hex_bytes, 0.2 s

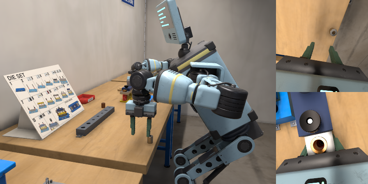R -33 402 1676, -12 88 -46, -97 0 25, 56. L 16 358 832, 0 100 0, 97 0 -26, 50. Base. Camera 420, 0 23 97, 100 -2 0

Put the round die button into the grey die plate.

80080080080080080094F8E189D7FA8008008008C1800800800
